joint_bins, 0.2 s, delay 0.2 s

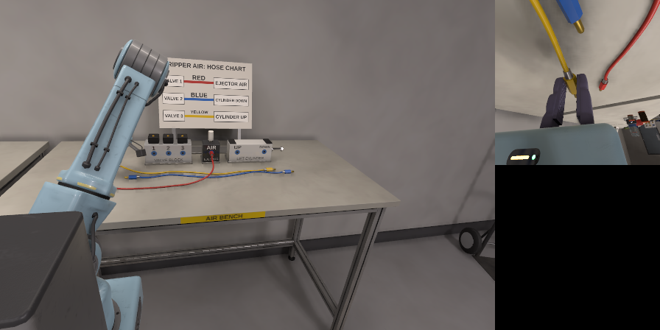R joints 31 43 43 97 -32 53 -75, 605 19 51, 7 26 -96, -97 25 0, 16. Torso joints 471. Base. Camera -322 -207 472, 88 -25 -42, -23 -97 8

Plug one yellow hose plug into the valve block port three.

133 121 114 133 139 116 159 0 128 128 128 128
